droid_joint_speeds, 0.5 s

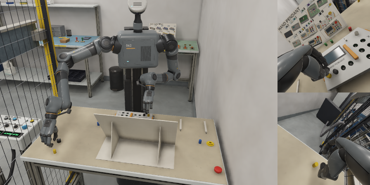R joints 27 74 -52 82 50 -33 48, 608 -513 70, 0 0 -100, 97 -26 0, 14, tips 17 25 108, 26 67 109, 6 43 75, -13 40 66. L joints -19 19 -55 131 -27 -76 38, 337 33 86, 0 0 -100, -98 21 0, 6, tips 17 -33 123, 24 -57 124, 6 -55 124, -14 -42 57. Torso joints 745. Camera 1590 -121 863, -89 7 -45, 8 100 0

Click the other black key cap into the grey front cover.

[0.00, 0.00, 0.00, 0.00, 0.00, 0.00, 0.00, 0.85, 0.000, 0.000, 0.000, 0.000, 0.000, 0.000, 0.000, 0.000, 0.000, 0.000, 0.000, 0.000, 0.00, -0.08, -0.20, -0.15, -0.15, 0.05, 0.08, 1.00, 0.000, 0.000, 0.000, 0.000, 0.000, 0.000, 0.000, 0.000, 0.000, 0.000, 0.000, 0.000, 0.000]
